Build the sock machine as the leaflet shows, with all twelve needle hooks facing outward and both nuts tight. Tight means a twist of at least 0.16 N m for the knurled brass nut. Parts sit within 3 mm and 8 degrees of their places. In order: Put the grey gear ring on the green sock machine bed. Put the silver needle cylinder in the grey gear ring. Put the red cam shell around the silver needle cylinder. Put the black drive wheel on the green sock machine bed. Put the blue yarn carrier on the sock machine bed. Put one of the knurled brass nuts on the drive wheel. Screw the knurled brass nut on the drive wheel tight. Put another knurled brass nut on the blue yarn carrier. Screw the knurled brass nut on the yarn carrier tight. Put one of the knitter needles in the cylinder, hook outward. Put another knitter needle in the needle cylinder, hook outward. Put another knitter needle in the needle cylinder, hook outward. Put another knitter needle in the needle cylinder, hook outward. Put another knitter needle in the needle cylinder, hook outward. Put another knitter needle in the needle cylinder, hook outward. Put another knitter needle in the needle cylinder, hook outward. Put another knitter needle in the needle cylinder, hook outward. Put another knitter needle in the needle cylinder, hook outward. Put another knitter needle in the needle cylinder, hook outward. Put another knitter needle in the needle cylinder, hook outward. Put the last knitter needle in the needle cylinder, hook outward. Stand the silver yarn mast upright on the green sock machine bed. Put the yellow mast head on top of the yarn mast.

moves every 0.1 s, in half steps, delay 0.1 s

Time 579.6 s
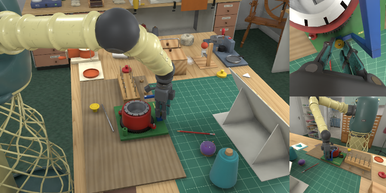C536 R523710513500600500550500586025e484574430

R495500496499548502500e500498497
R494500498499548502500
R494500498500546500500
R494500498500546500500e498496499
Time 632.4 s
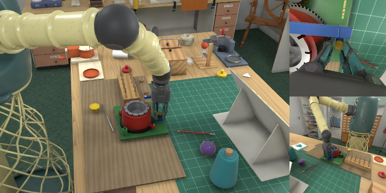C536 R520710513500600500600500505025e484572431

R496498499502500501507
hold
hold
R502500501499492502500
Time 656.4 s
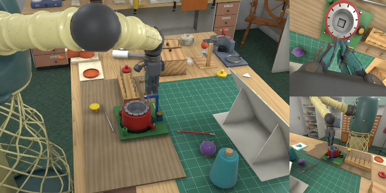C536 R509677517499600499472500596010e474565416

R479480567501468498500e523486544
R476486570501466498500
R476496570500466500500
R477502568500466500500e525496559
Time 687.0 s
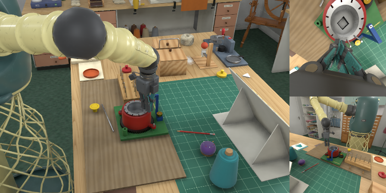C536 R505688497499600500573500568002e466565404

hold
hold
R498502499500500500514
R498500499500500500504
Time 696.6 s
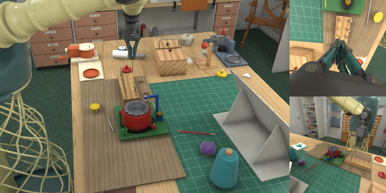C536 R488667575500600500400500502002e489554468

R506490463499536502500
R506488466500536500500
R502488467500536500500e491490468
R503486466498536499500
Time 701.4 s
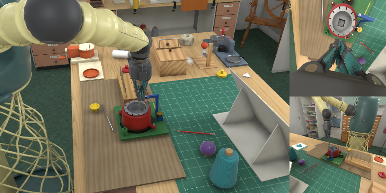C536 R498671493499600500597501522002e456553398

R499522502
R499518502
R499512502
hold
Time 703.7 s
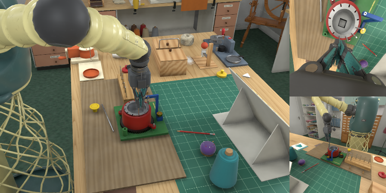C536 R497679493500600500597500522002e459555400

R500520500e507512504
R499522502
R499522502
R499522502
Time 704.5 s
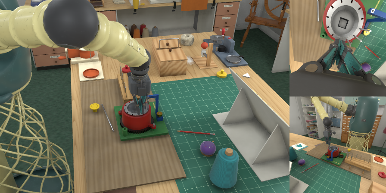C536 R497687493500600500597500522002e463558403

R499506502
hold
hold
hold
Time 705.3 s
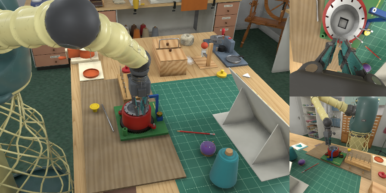C536 R497688493500600500597500522011e463558404

hold
hold
R499498502
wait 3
R500486500e491502489
R500470500
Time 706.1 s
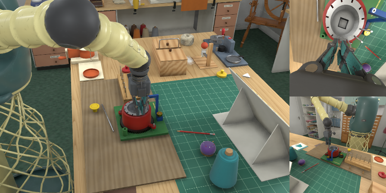C536 R497688493500600500597500522010e462558403

R498454499
R499450502
R498464509500492500500
R498480517500482500500e503494505
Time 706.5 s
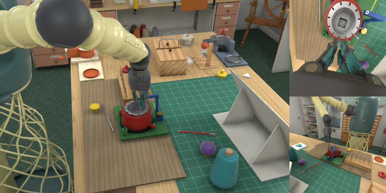C536 R497679493500600500597500523010e458555400

R497488524499474502500
R498486530499468502500
R496486531500464500500e513492522
R495488533501464498500
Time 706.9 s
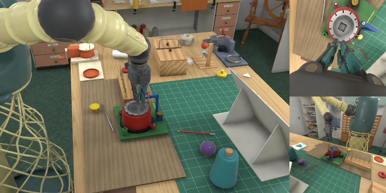C536 R497676499499600500590501543010e461553404

R495492533500464500500
R496494531500464500500
R497498534500464500500e517498523
R495498533500464500500
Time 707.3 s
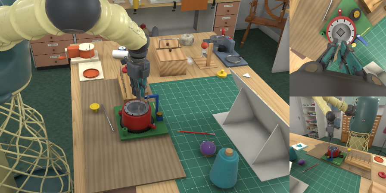C536 R496674504500600500578500563010e464551409

R495498530500464500500
R496498531502464501500
R496500531502464501500e517502523
R497500534500464500506
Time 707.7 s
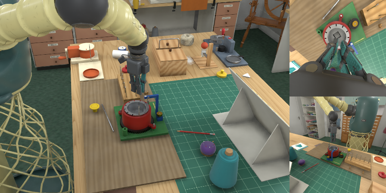C536 R495674511500600500558501582010e468550415

R496502531501464498500
R496500531501464498500e514502523
R495498533500464500500
R495500533500464500500
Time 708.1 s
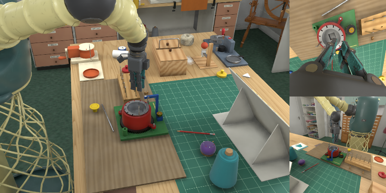C536 R495674518500600500533500594016e471550421

R496500531500464500500e513504525
R496500531500464500500
R495500530502464501500
R496500531502464501500
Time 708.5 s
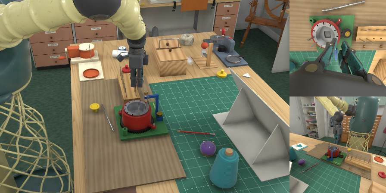C536 R494674525500600499503501600016e475550428

R496502531500464500500
R495502533500464500500e513506525
R495502533501464498500
R495502530501466498500
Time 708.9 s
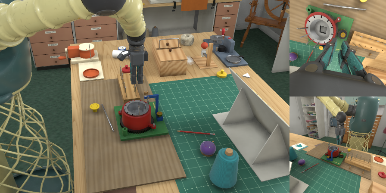C536 R493675532499600500476500597016e478551434

R495502530500464500500
R496504531500464500500e514508526
R498504533500464500500
R496502531500464500500
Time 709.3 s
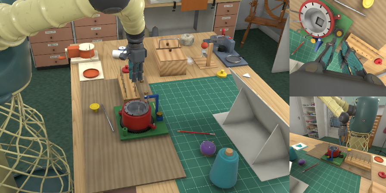C536 R493675539500600499451500587016e481551440

R494502532500464500500
R496502531500464500500e513510522
R496502531502464501500
R496504531502464501500
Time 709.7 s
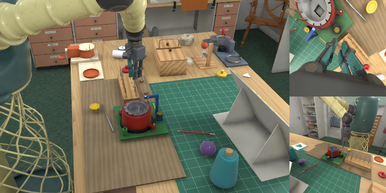C536 R492676545500600499432501573016e483552445

R496506531501464498500
R495506533501464498500e510510528
R495506533500464500500
R498508530500464500500
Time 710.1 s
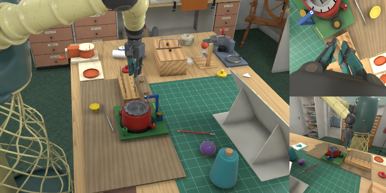C536 R491677552500600500414500552016e485554451

R498508530500464500500e510512528
R496508531500464500500
R496508531500466500500
R496508531500466500500
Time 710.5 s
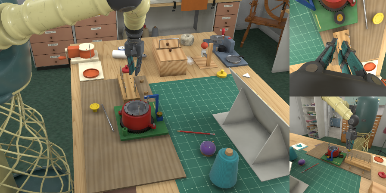C536 R491679559500600499403500524016e488556459

R495510533501464498500e510516525
R495512530501464498500
R495516530500464500500
R496522531502466501500
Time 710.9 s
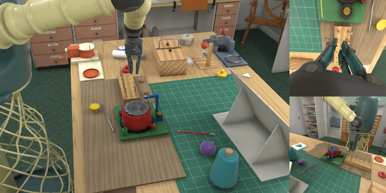C536 R490681565500600500400500500016e490559464

R497534524502474501500e512528526
R498544514500482500500
R500546506
R500540500e508526509
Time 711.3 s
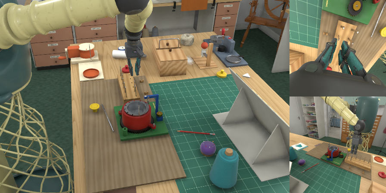C536 R490690570500600499402499479016e492565472

R497524500
hold
hold
hold
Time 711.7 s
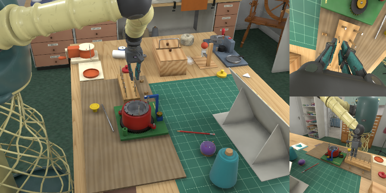C536 R490694570500600500402500479016e493567472

R497510500
R496522502
R497530503
R499530502
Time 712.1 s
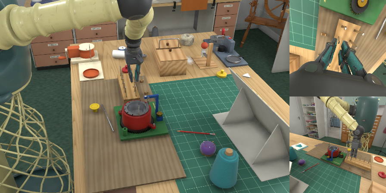C536 R489698570500600500402500479016e494569474

R500524500
R500514500e503514500
R500506500
hold
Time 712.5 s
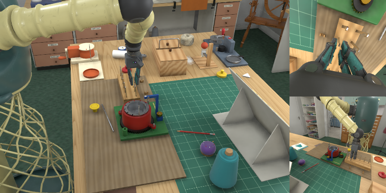C536 R489702570500600500402500480016e494571475

hold
R499500502500498500484
hold
hold
hold
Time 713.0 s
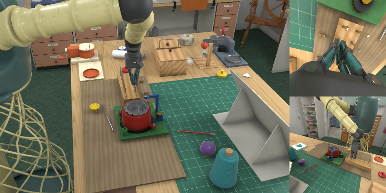C536 R489702570500600500402500479002e494572475

hold
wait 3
R499478502
R499452502
R499426502e489460477
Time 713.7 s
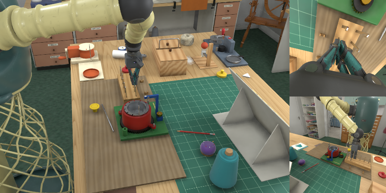C536 R489699571500600500402500479002e493568474

R498414499
R498408499e483452471
R500414500500502500500
R500434497500506500500
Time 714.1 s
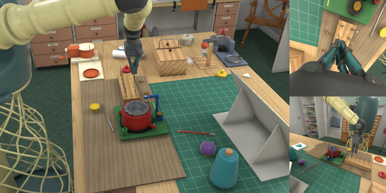C536 R489683570500600500402500479002e491561469

R500454494499512502500e490476481
R499466489499522502500
R502470483500532500500
R500474476500536500500e488480474
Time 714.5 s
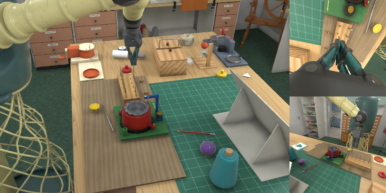C536 R489671568500600500400500491002e487553463

R499478470499536502500
R499482470500536500500
R501486472500536500500e490486472
R500490473498536499500
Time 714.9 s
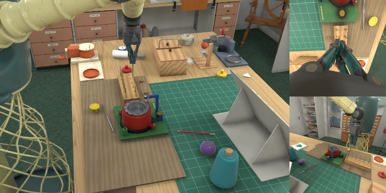C536 R489666562500600501402500519002e485549456

R498490475497536500500
R498490475499536502500e488490474
R498488475500536500500
R500488473500536500500
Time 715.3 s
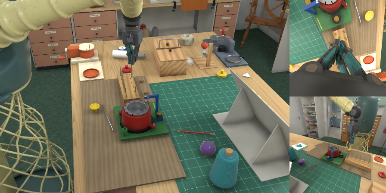C536 R489664557500600500409500542002e483547453

R500490473500536500500e489490477
R500492476500536500500
R500490476499534502500
R498490475499534502500e489490479
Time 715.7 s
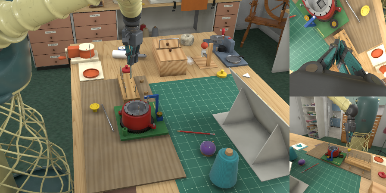C536 R489662551500600500426500567002e479544446

R500492473498536499500
R501494474498536499500
R500492476500536500500e489494477
R500492476500536500500
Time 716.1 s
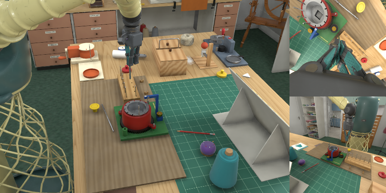C536 R489660545500600500446500584002e477541441

R500496473500536500500
R500496473499536502500e487494478
R498496475499536502500
R500498476498536499500
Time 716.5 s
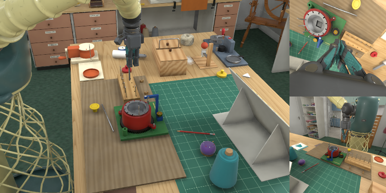C536 R489659539499600500471500596002e474540436

R500500476498536499500e489494479
R500498476500536500500
R498500475500536500500
R500500473500536500500
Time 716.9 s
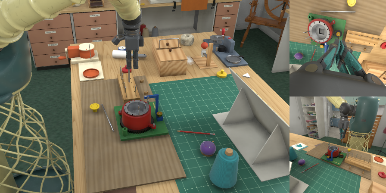C536 R489659534500600500498500600002e471539432

R500498476500536500500e487496478
R500498476499536502500
R500500473498536499500
R500500473498536499500e486496480
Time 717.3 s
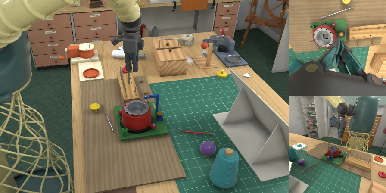C536 R489659529499600500522500598002e469538429

R498498475500536500500
R498498475500536500500
R498498475500536500500
R500500476499534502500e489498479
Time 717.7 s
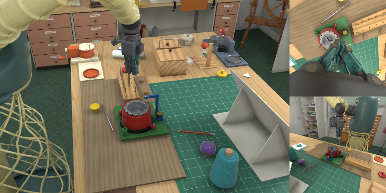C536 R489659522500600500551500586002e465536423

R500500476499536502500
R501500474498536499500
R500500473498536499500e484498478
R498498475500536500500
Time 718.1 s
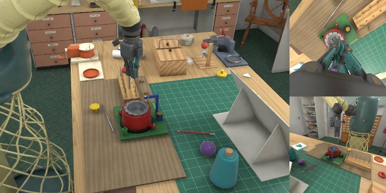C536 R489659517500600500569500572002e462535420

R498500475500536500500
R498500475500536500500
R500498476500536500500e486498480
R498498475500536500500
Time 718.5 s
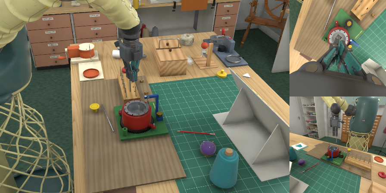C536 R489659511500600500588500547002e458535414

R500498473497536500500
R500500473497536500500e483498483
R500500476500536500500
R498498475500536500500
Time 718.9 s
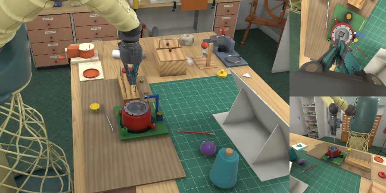C536 R489659505500600500598500522002e454535410

R498498475500534500500
R500500473500534500500e484500478
R498502472497536500500
R499502477498530499500
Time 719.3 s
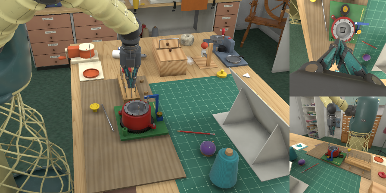C536 R489659500500600501600500499002e451535407

R498508485500522500500e492488503
R498510490499520502500e492442549
R501512490500520500500e492402594
R500520494500518500500e498400615
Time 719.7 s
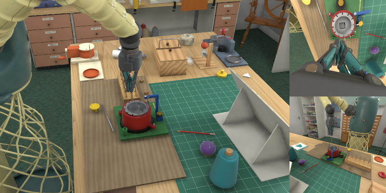C536 R489661495499600500598501480002e449529410

R497524497498512499500e505430603
R500520497498506499500e507462570
R501518496e507482543
R500522494e512490537
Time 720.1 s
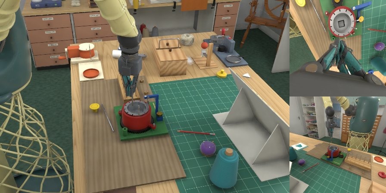C536 R489666494500600500595500470002e450513432

R498524499e515494537
R499522504e515494540
R496524505e517496541
R497524500e517496541
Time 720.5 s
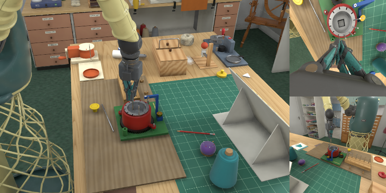C536 R489671494500600500595500470002e454512441

R500518500e513498533
hold
R499502502
hold
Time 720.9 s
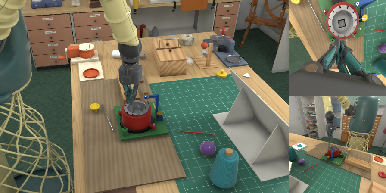C536 R489674494500600500595500470002e456512445

hold
R498506499e501498514
R497512497e506496527
R498508499
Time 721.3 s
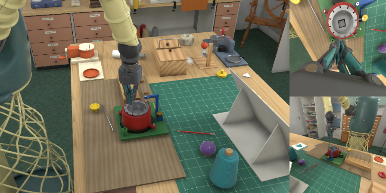C536 R488675494500600500595500470002e456511446

hold
hold
hold
hold
